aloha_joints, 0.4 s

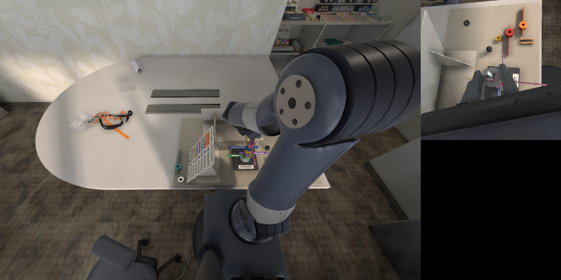R joints -13 17 116 -50 55 -63, 405 -63 292, 21 -60 -78, -94 -33 0, 32. Torso joints 545. Base. Head 0 56. Camera 11 154 818, 56 0 -83, 0 -100 0
[-0.228, 0.303, 2.018, -0.879, 0.952, -1.099, 0.29, 0.545, 0.000, 0.000, 0.000, -0.001, 0.979]

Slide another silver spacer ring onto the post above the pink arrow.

[-0.227, 0.330, 2.031, -0.902, 0.925, -1.061, 0.21, 0.545, 0.000, 0.000, 0.000, -0.001, 0.979]
